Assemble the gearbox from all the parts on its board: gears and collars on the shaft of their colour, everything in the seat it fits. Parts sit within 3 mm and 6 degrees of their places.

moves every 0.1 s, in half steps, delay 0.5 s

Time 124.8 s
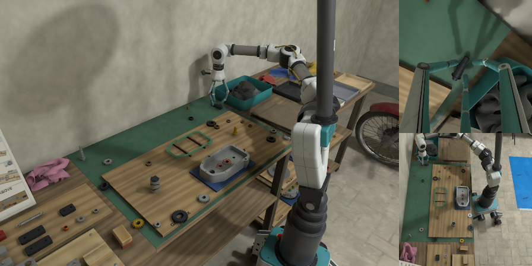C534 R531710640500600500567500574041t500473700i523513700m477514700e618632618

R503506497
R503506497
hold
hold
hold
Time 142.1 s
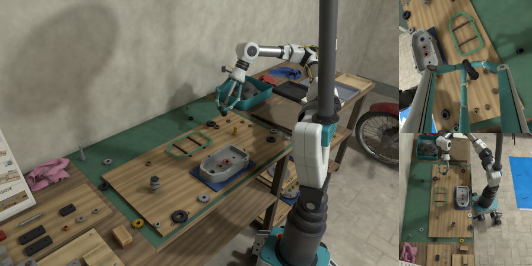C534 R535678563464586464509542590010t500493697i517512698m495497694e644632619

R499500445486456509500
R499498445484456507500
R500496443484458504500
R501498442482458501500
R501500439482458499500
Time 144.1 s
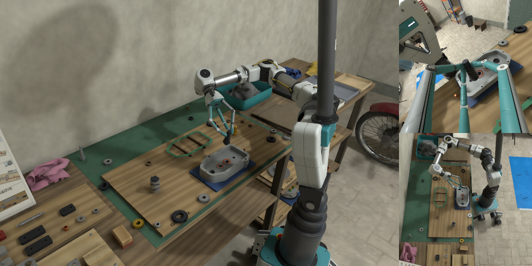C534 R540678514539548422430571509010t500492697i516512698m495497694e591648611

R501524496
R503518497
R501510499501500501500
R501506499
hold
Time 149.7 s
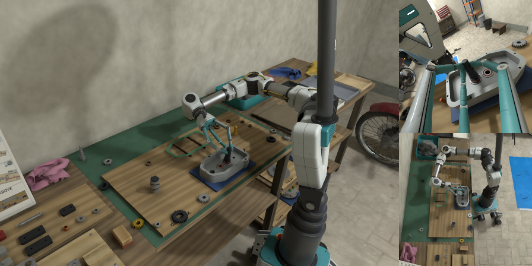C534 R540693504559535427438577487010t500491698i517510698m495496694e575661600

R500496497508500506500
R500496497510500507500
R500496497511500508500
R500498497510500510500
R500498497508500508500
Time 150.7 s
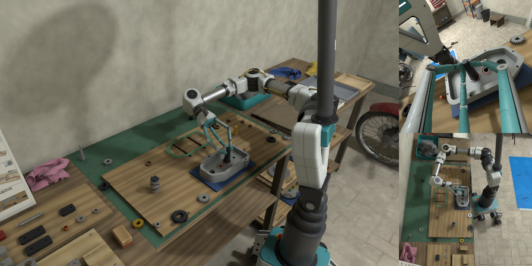C534 R539694505557545431433574493010t500491698i517510698m495495694e575657600

R499500499503500503500
R499500499
R499500499
R499500499503500503500
hold
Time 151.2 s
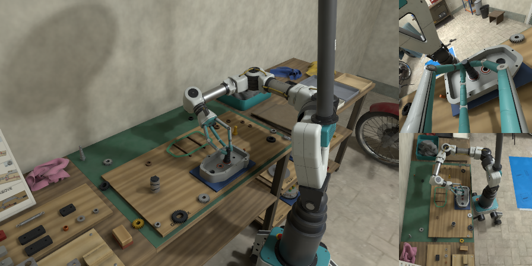C534 R539694505555549432431572495010t500491698i517510698m495495694e575655600

R501500499
R501502499
R500502497501500501500
R500502497
hold
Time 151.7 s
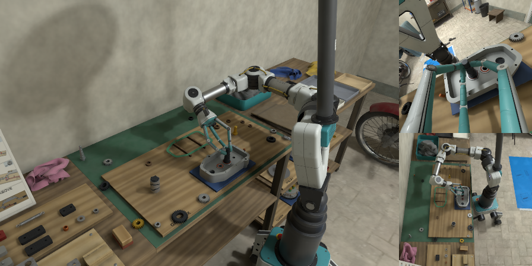C534 R538695505555550433430571496011t500491698i517510697m495495694e575654600

R500502497501502501500
R500504497
hold
R500504497501500501500
hold
Rt500528488i462467475
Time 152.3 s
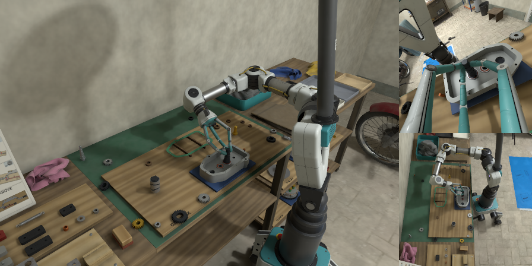C534 R538695505554551434429571497011t500491698i517509697m495495694e575654600

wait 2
R500500497
R501498499t500522491i469477483m522493488
R503494497t500507498i490491496m508498497
R503488497t500499500i501500500m499500500
R501484499t500499500m499500500
R500482500m500499500
R500484500i500499500m500499500
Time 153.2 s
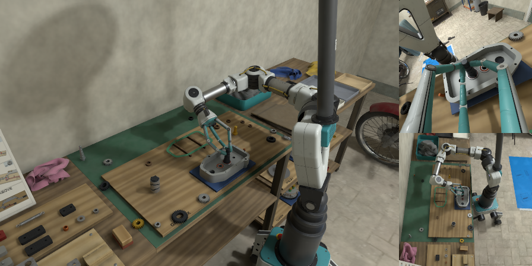C534 R538695505554552433429571497012t500490698i517508697m495494694e575654600

R499486499t500498500i502501500m498501500
R499488499t500489500i509505501m489509502
R499490499t500485500i512508501m484515503
Rt500488500i508506501m486514503
Rt500494501i502502501m492509503
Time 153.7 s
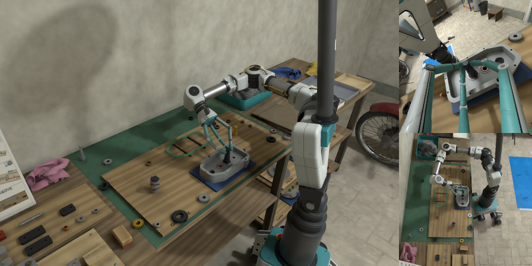C534 R538693505554552434429570498015t500488699i519510698m493495694e575653601

Ri499499501m497505502
Ri497498500m499503501
Ri497498500
Ri497499500
Rm499500500
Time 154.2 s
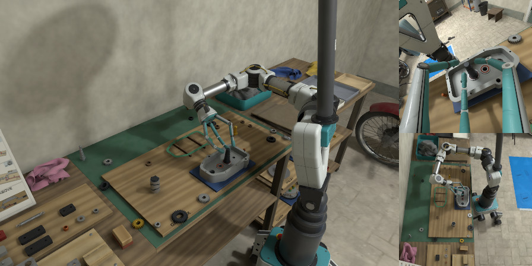C534 R538691505554552434429570498044t500473699i529517699m478509698e575652601

hold
R503500497
hold
hold
hold
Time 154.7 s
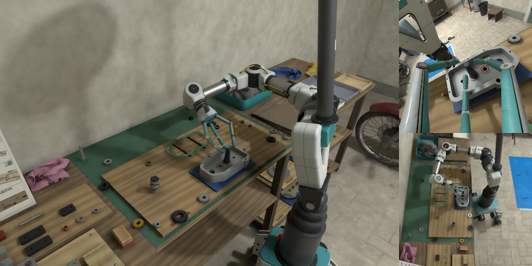C534 R538691505554552434429570498046t500471700i526515699m475514699e575652601

R497492500503500500500
R494482506503502500500
R489470511506506500500
R487460518510508501500e510464507
R489452525514512503500e517452511
R494450528520516503500t500501500i499499500m501500500e527444516
R504458527524522504500
R514468525528526506500
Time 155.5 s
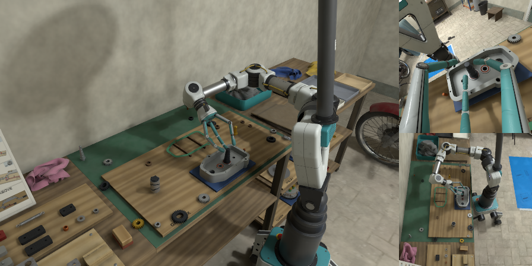C534 R538690506553553434429570499046t500471700i525515699m475514699e575651601

R523478525531528506500
R527482527533530507500t500501500
R528486525534530506500i499500500m501499500
R530488524534530506500t500501500i499499500
R528488523534530506500m501499500e555442513
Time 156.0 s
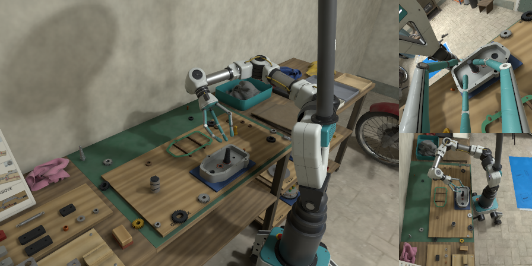C534 R536682512545562436428568516044t500471700i525514699m475514699e579641603

R530490521534530506500t500501500i499499500m501499500
R531492520534530506500t500505499i495497499m505497499
R535496516534528506500t500502500i498499500m502499500
R537502511534528506500t500505499i495497499m505497499
R540510508534528506500t500501500i500500501m501500500
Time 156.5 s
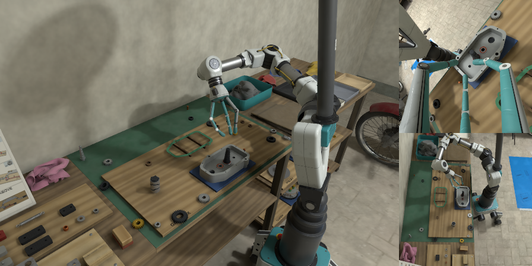C534 R540680518528578445433557547042t500473700i524514699m476514699e592630608

R542516506534530506500t500504499i495498499m505498499
R544518504534530506500t500500501i500500501m500500501e534450489
R544518501534530506500t500504499i495497498m504497499
R541518501534530506500t500500501i500500501m500500501
R540522500533528507500t500503499i496498499m504498499
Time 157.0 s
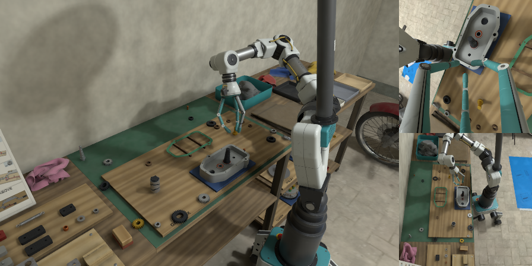C534 R547680523515591461444540572031t500478699i519511699m481511699e602618609

R537524500531528506500t500508498i490494497m510495497
R533534499527524504500t500502500i498499500m502499500
R527544499523520503500t500497502i504503502m496502502e484470476
R517552497514512503500e479486484
R508554497t500499500i503502501e477500492
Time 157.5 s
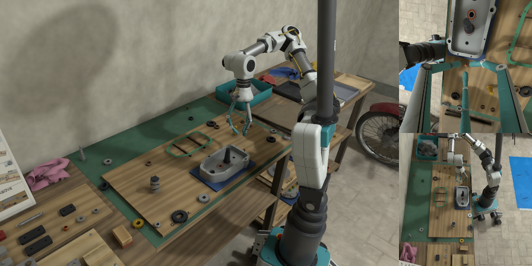C534 R555685526504598483461518590026t500480699i516509699m484509699e608607606

R503548497503502500500i501500500e479512499
R500542497
R499528499
R500520497501500501500
R503512497
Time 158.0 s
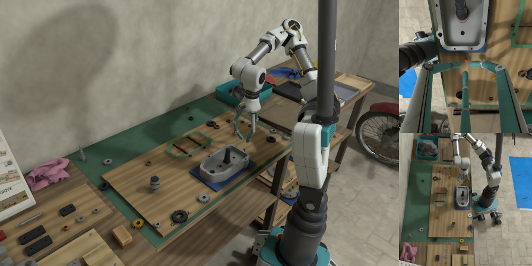C534 R560694527500600499474501597024t500481700i516509699m484509699e606598600

hold
hold
hold
hold
R500502497
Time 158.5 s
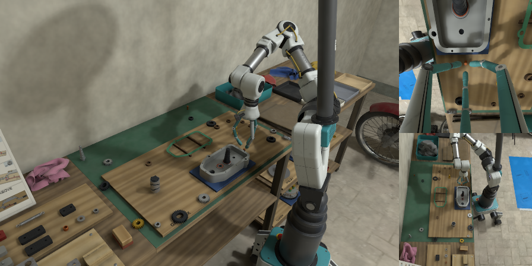C534 R560701527500600500475500597024t500482699i516509699m484509699e602600600

R500506497i499499500m501499500
R501510499i499500500m501500500
R501514499
R501518499t500504499i495497498m506497498
R501520499t500501500i499499500m501499500
R501518499t500504499i495497498m505497498
R501516496t500499501i502501501m497501501
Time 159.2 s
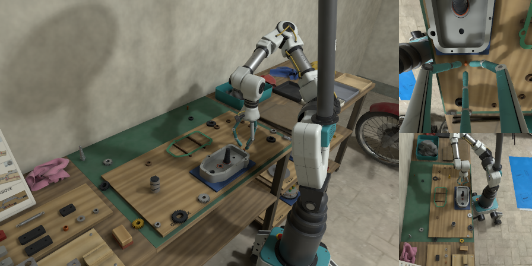C534 R560702527500600500475500597023t500482699i516509699m484509699e601600600

R501512496
R500508497
hold
R500500497
hold
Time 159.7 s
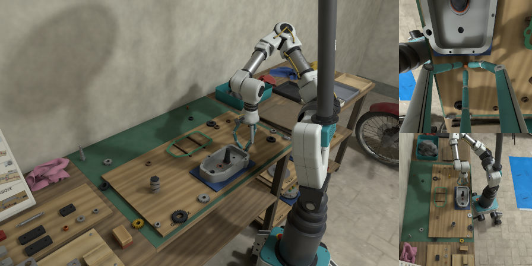C534 R560706527500600500475500597016t500484699i512507698m488507698e599602600

hold
Rt500503499i497498499m503499499
R499498499t500507497i492495497m508496497
Rt500502499i498499499m502499499
Rt500506499i493496498m508495498
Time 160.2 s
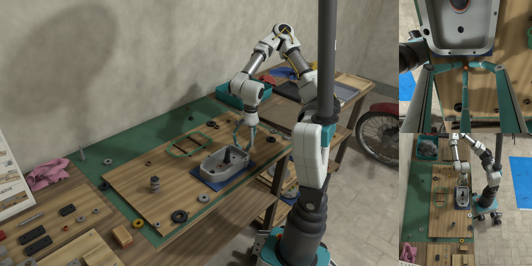C534 R560708527500600500475500597020t500483700i514508699m486508699e598603600

Rt500498501i501501501m499500501
Rt500505499i492496498m507496498
R501498499t500511496i485491494m515492494
Rt500509497i487493495m513493495
Rt500505498i493496497m507496497
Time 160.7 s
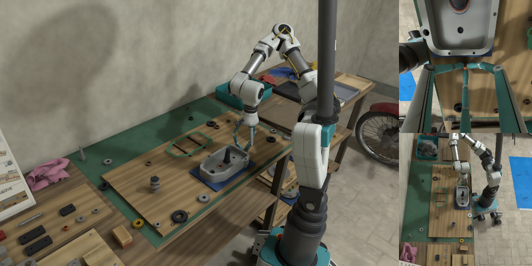C534 R560708527500600500475500597010t500488698i509505697m490506698e598603600

Rt500502499i496498498m504498498
Rt500499500i498499499m501499499
Ri500500501m500501500
Ri499500500m501500500
Rt500505499i494497498m506497498
Rt500509497i488493494m512493495
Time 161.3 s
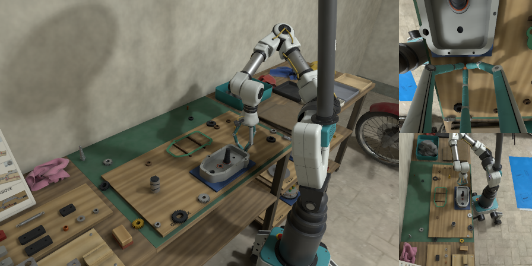C534 R560708527500600500475500597005t500490698i507504697m493504698e598603600

Rt500509497i488493495m512493495
Rt500510497i487492495m514492495
hold
hold
hold
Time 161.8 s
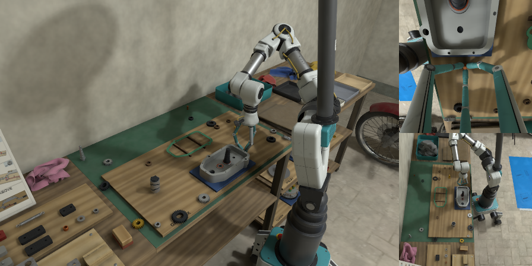C534 R560708527500600500475500597007t500489698i508505698m492505698e598603600

R501492499
R501486499
R500476497e517492503
R500468497e520488503
R499454496e525486503
R500444497e530486504
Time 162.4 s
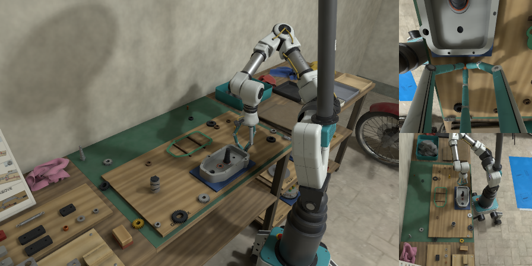C534 R560708527500600500475500597005t500490698i507504698m493504698e598603600

R500444494e527486501
R497446489e518486499
R499454476500500497500e503484489
R497462463e489484483
R497472455499500496500e477484477
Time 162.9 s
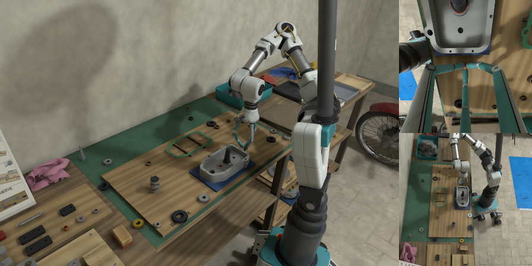C534 R560703527500600500475500597005t500490698i507504698m493504698e601601600

R496476448e472484475
R497480443497500497500e466484472
R497486441497500497500e463484469
R496494439e460486466
R494500438e458488460
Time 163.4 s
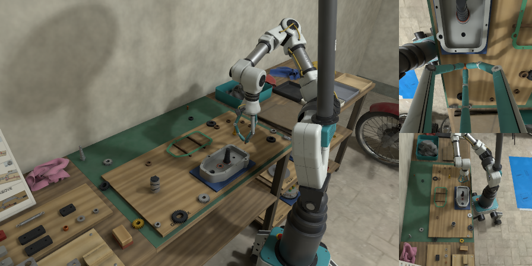C534 R560693524500600500475500597005t500490698i507504698m493504698e603597598

R494506438
R496508442
R499512453
R500514466
R500516480
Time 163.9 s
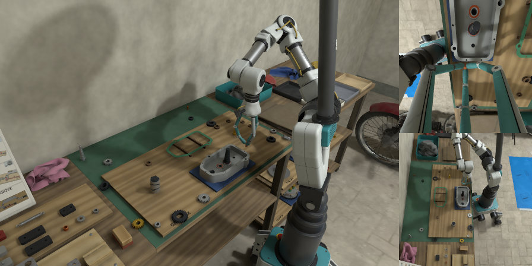C534 R559689514502600499475502597005t500490698i507504698m493504698e595592590

R499516487
R500514494
R500510497
R500506497i487494495m514493494
hold
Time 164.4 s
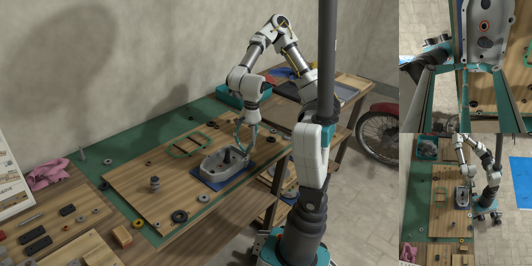C534 R558692503503600498475502597005t500490698i507504698m493504698e586590581

R501500496
hold
hold
hold
R501500499
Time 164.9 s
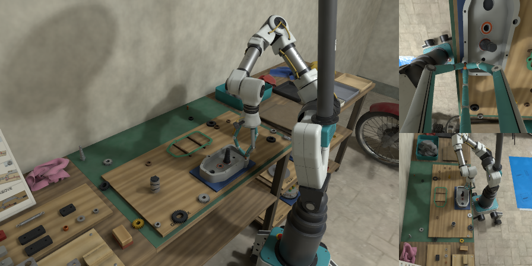C534 R558695501503600498475503597005t500490698i507504698m493504698e584591580

hold
R501502496
R501502496
R501504496
R500504497
hold
R501502499
R501502499
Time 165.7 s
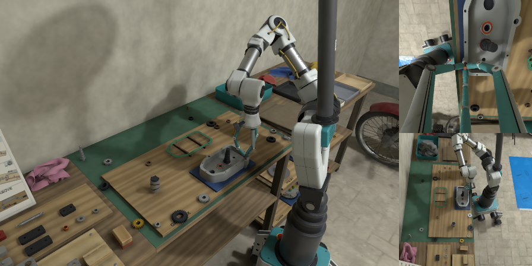C534 R558695501503600498475503597005t500490698i507504698m493504698e584591580

R501504499
hold
hold
R500500497
hold
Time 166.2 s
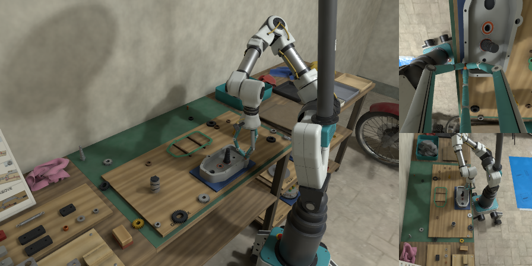C534 R558696501503600498475503597005t500490698i507504698m493504698e583591580

R500500497
hold
hold
hold
R501498496
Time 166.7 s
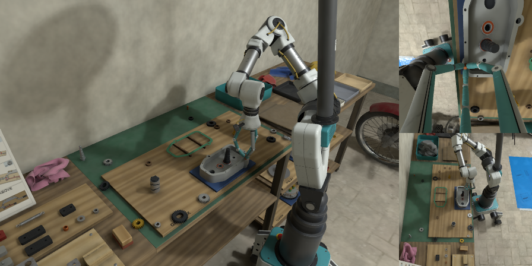C534 R558697501503600498475503597005t500490698i507504698m493505698e583591580

Re503498500
R503500497
R503504497
hold
R501506499
R501504499m514491493
R501504499
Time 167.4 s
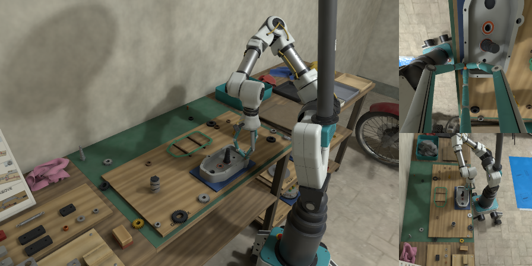C534 R558697501503600498475503597005t500490698i507504698m493505698e583591580

R500502497
hold
R500502497
hold
hold
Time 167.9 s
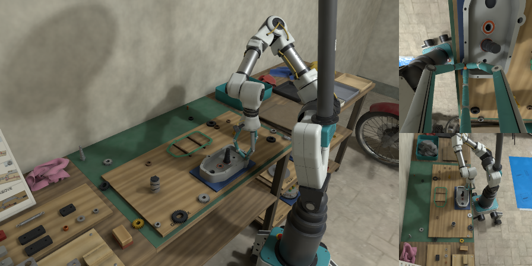C534 R558698501503600498475503597005t500490698i507504698m493504698e582591580

R501500496t500505498i493497497m507496497
R501496496t500500501i500500501m500500501
Rt500499500i501500500m499500500
Rt500498500i501500500m499500500
Rt500498499i501501499m499501499
Rt500497500i502501500m498501500
Rt500495501i506503501m494503501
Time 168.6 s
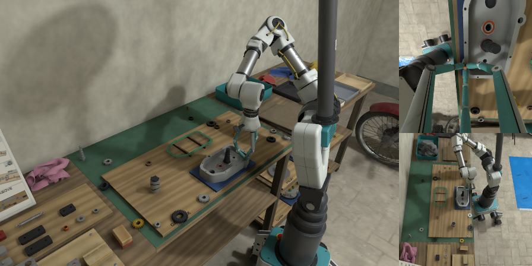C534 R558698501503600498475503597005t500490698i507504698m493504698e582591580

Rt500495501i506503501m494503501
Rm495503501
Rt500498501
R500494497i501501500
R499484499m499501500
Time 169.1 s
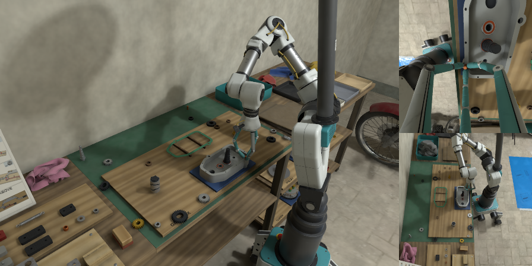C534 R558698501503600498475503597011t500487698i510506698m491506698e582591580

R499468501t500499500i501501500m498501500
R499450504i501501500
R493440516501498499500e535490521
R483440531503494500500
R469452554503492500500
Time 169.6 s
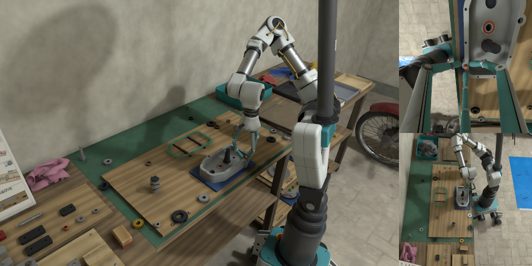C534 R558698501503600498475503597024t500481700i516509699m484509699e582591580

R461470576504488501500
R452480596504486501500e540532557
R448482603506486500500e541532552
R446482605507486501500e538530547
R445486603507486501500e531532542
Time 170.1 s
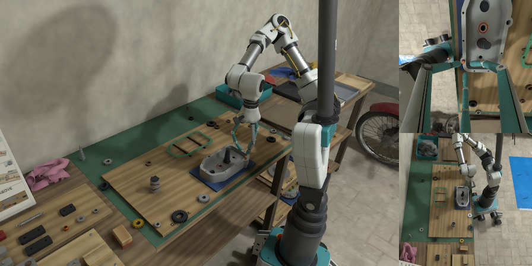C534 R556689504503600498474502597027t500480700i517510699m482510699e588589583

R444488605507486501500e527530538
R445492603507484501500e521530532
R444498602507484501500e516530530
R445504598507484501500e511530525
R448508595507484501500e509530523
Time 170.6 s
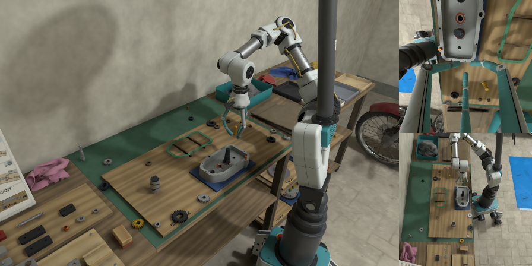C534 R547683523502600501465500594027t500480700i517510699m482510699e596595593

R449508596507484501500e507528521
R448508598507484501500e506528520
R448510600508484503500e504528518
R449512602508484503500e500530517
R446512602507482501500e497526514
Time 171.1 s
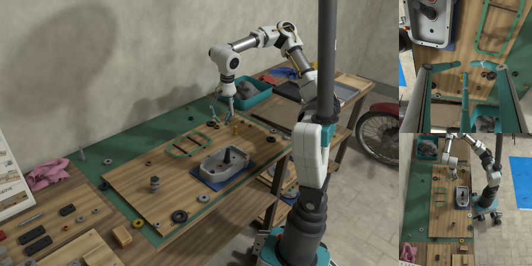C534 R535683546501600505455496589027t500480700i517510699m482510699e601601600

R445508603507482501500
R445508603507484501500
R445510606507484501500
R445510603507484504500
R445508600507484504500
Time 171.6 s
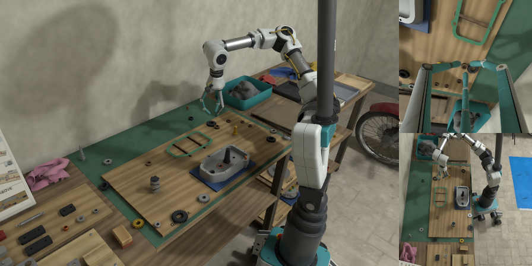C534 R525685566500600509445492583027t500480700i517510699m482510699e601607604

R446508599508484503500e476522499
R446512599507484501500e470520496
R446518599507484501500
R449526596506486503500
R453538592506490503500
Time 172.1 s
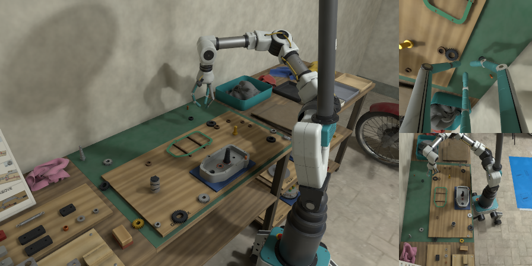C534 R512688591498599513435489575027t500480700i517510699m482510699e599612605

R461548579504494501500
R469552562504496501500
R476546544
R483538528
R492530517
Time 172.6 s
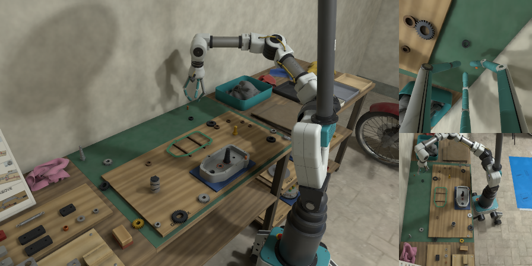C534 R501691611495599516427486567027t500480700i517510699m482510699e593617605

R496524507
R499518501
R499510499
hold
R500500497
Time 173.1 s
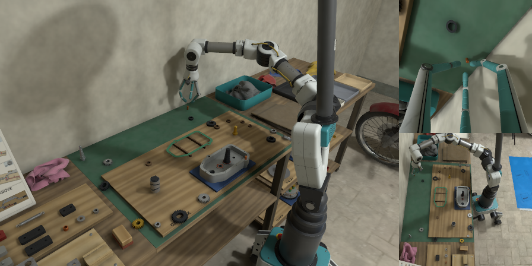C534 R493702627494598517425484564027t500480700i517510699m482510699e586625604

hold
hold
R500500497
R497502497t500501500
R497506497i500499500m501499500
